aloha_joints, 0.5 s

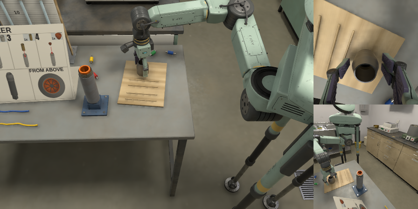R joints 64 105 -89 101 -75 88 -7, 719 -109 38, 0 0 -100, 69 -72 0, 74. Torso joints 593. Base. Camera 327 598 859, 24 -54 -81, -90 -43 1
[1.117, 1.837, -1.556, 1.756, -1.304, 1.536, -0.130, 0.62, 0.593, 0.000, 0.000, 0.000]

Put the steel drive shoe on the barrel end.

[1.117, 1.837, -1.556, 1.756, -1.304, 1.536, -0.131, 0.36, 0.593, 0.000, 0.000, 0.000]
